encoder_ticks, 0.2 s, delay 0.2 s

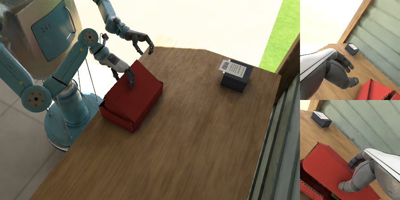R joints 54 16 -67 115 7 -104 72, 477 -36 930, 15 -1 -99, 99 -8 15, 53, tips 15 12 125, 21 80 125, 4 81 125. L joints -2 41 -32 123 -38 -40 155, 466 181 905, 68 -69 -25, -69 -72 9, 27, tips 15 -26 124, 21 -68 125, 4 -68 125. Torso joints 313. Base. Camera 854 -567 1689, -26 52 -81, 90 43 0
2665,2236,1284,3358,2128,870,2871,53,15,12,125,21,80,125,4,81,125,2021,2510,1683,3452,1616,1592,3817,27,15,-26,124,21,-68,125,4,-68,125,313,0,0,2048

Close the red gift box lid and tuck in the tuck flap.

2656,2240,1265,3366,2097,877,2881,38,15,19,125,21,77,125,4,80,125,2022,2510,1682,3451,1617,1592,3816,27,16,-26,124,21,-68,125,4,-68,125,313,0,0,2048
